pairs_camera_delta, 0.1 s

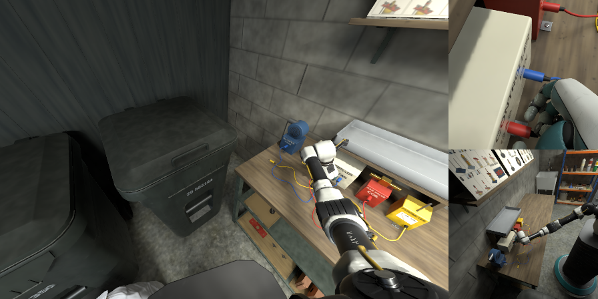R 533 114 805, 18 17 97, 50 83 -24, 15, tips 17 26 106, 17 68 108, 6 44 73, -10 41 63, -22 40 57. Base. Camera 676, 1 -73 -68

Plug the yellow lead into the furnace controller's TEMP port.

position x=-12 y=-7 z=-21 rotation rx=+0.0 ry=+0.0 rz=+0.0 grip=-1 thumb thumb_x=+0 thumb_y=+0 thumb_z=+0 index index_x=+0 index_y=+0 index_z=+0 middle middle_x=+0 middle_y=-1 middle_z=+1 ring ring_x=+0 ring_y=+0 ring_z=+2 little little_x=+0 little_y=+0 little_z=+2
